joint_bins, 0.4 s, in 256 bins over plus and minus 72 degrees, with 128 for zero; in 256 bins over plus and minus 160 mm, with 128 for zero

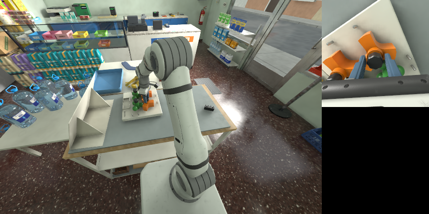R joints -15 30 99 0 52 129, 587 136 124, 0 0 -100, -91 41 0, 41. Torso joints 509. Base. Camera 1 136 678, 66 -12 -74, -18 -98 0

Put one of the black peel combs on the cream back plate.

130 121 129 126 134 125 187 128 128 128 128
